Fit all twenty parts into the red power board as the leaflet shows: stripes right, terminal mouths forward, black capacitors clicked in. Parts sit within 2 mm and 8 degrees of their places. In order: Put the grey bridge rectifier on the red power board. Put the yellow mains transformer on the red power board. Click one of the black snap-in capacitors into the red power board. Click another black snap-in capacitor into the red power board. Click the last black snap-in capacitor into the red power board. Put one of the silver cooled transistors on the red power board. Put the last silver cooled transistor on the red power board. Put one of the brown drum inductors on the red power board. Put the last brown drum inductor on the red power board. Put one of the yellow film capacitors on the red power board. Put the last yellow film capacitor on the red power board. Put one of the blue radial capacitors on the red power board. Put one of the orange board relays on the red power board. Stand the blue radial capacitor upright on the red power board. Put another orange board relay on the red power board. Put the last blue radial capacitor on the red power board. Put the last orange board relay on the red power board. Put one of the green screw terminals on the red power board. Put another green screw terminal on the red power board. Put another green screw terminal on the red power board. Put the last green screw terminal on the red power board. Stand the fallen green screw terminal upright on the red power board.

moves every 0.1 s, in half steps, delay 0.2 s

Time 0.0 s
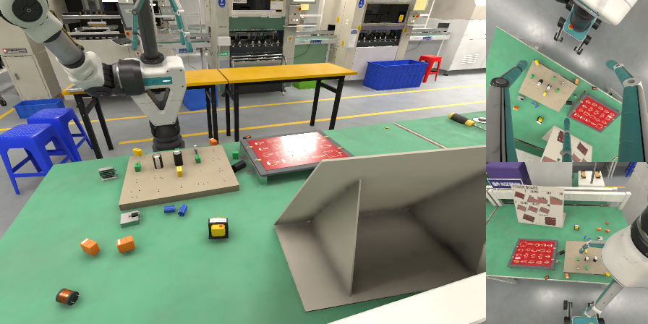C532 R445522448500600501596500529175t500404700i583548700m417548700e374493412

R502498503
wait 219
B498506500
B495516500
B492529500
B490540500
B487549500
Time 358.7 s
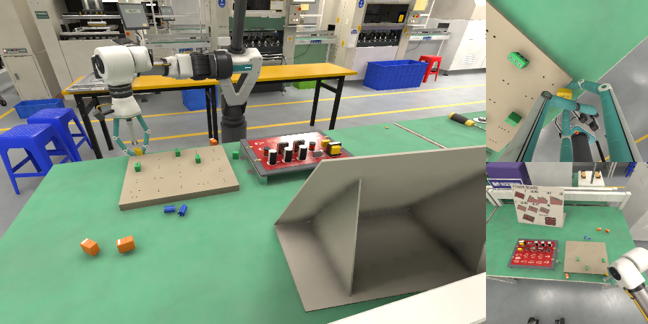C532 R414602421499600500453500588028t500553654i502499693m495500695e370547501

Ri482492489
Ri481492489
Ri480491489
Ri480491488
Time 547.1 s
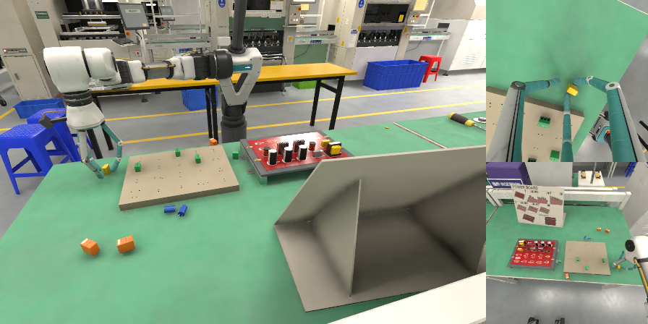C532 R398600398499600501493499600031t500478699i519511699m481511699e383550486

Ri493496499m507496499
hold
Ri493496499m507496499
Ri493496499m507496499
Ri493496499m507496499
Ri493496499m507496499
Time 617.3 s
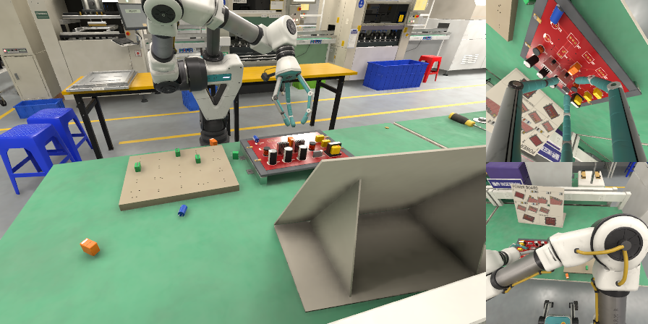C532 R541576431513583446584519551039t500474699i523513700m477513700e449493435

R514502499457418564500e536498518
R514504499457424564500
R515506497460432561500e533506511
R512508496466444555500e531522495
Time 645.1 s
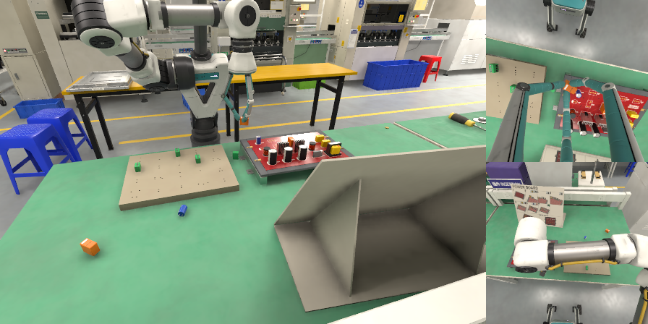C532 R501575439500600501600500502012t500489697i512506698m488505698e410507426

R588498488497398500500i484494494m516494494
R589498489497398500500
R588500488500400500500e587540501
R591502488500400500500
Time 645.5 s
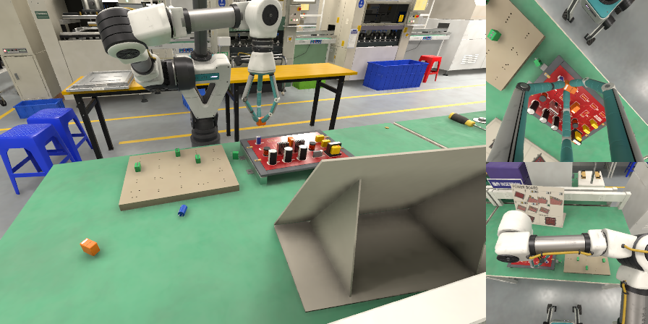C532 R515575437500600500583500556012t500489697i512506698m488506698e425513424

R592502487500402500500
R597504486499404498500
R601506486499406498500e599534527
R601510486499412498500e599530534
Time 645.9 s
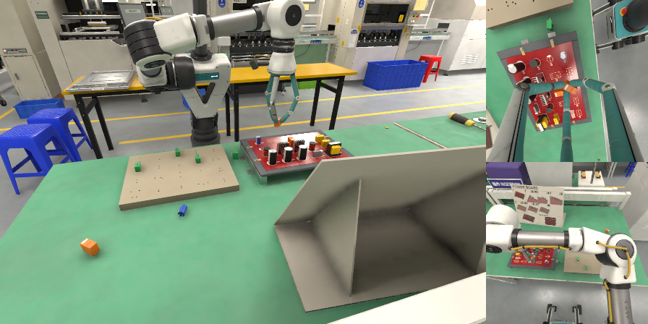C532 R529576435499600501541500591012t500489697i512506698m488506699e440520425

R598514488497422500500
R580530491497440500500t500507498i483494494
R557544493497458500500
R532548496499476498500
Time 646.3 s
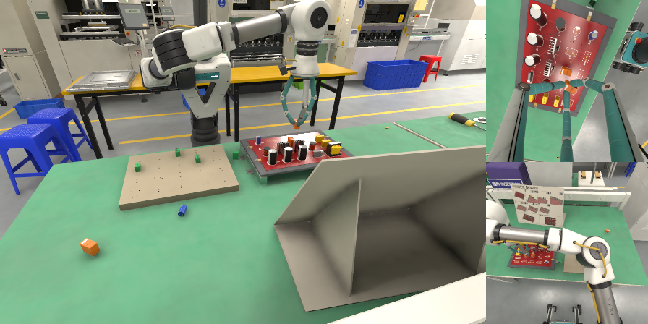C532 R546577432499600501493499600012t500489697i512506698m488506699e456524431

R514544499499488498500
R506530501
R501514502
Ri483495494m517495494
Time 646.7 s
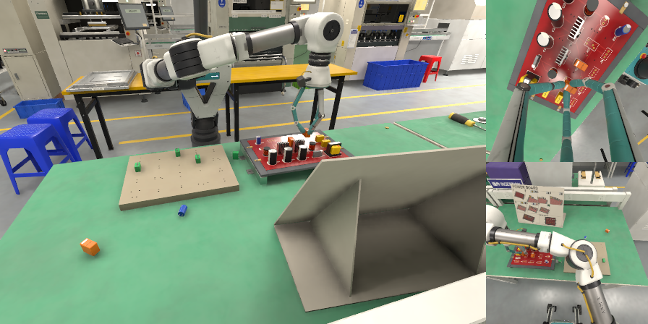C532 R553584431499600500474500597012t500489697i512506698m488506699e463530433

hold
hold
hold
hold
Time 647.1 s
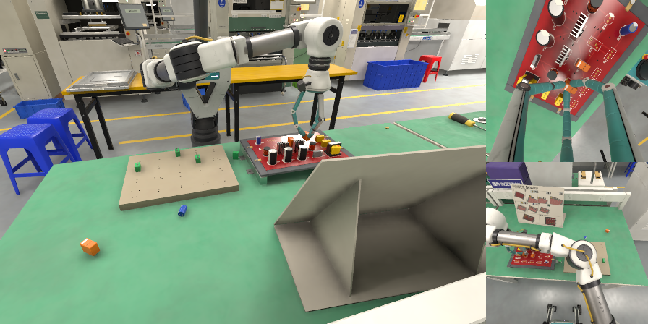C532 R553586431499600500474500596012t500490697i512507698m488506699e462531432

R497498502
hold
hold
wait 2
R501500502503500500500
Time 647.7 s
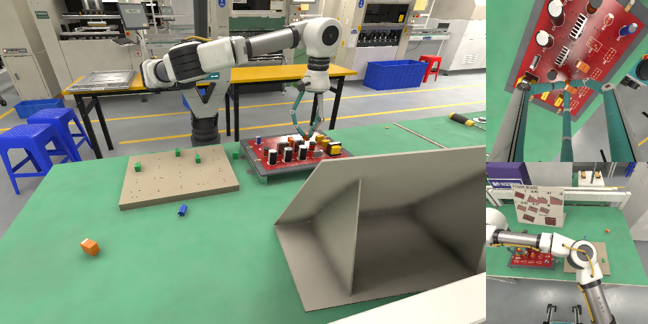C532 R553587431499600500474500597012t500490697i512507698m488506699e462531432

R503504500511498502500
R503508500514498502500
R502508499i482495494m518495493
R500506500
R500504503
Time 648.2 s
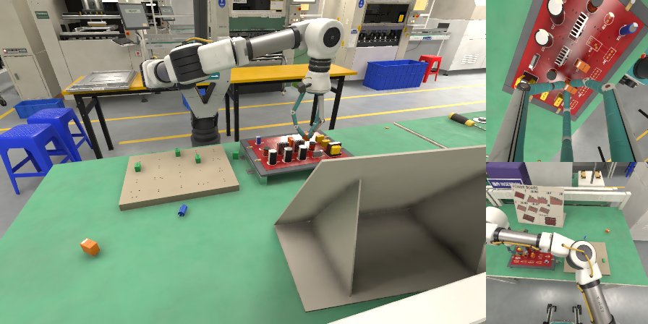C532 R553587431499600504473496596012t500490697i512507698m488506699e463532432

R500506503
R500506503t500506498i482494493
R500506503
R500508503
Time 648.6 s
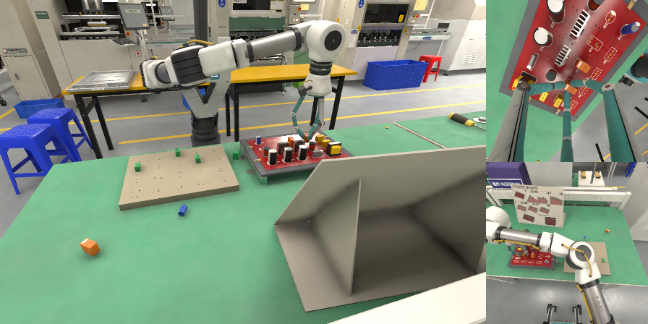C532 R553588431498600506473494596012t500490697i512507698m488507699e463533432

R501498502
Ri483495494
hold
hold
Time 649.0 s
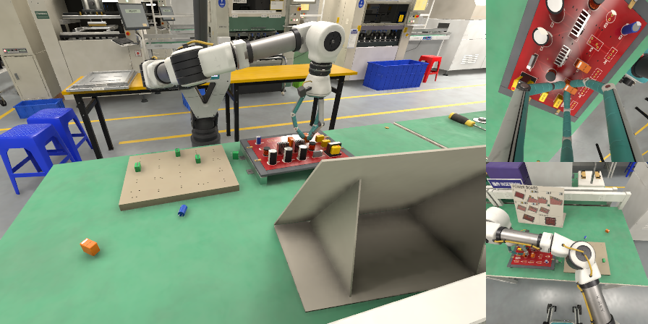C532 R553589431499600506473494596012t500490697i512507698m488507698e463534432

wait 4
Rt500505499i482494494m519495493
R500500500
R499500498500498500500
Ri481494493
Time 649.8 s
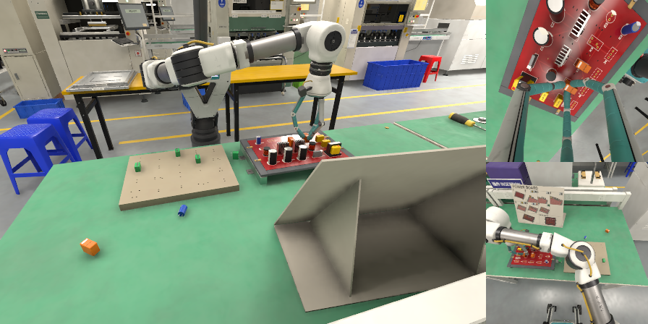C532 R553589431498600506473494596012t500490697i512507698m488507698e463534432

Rm518495493
R498502501
R500504503
R500506503
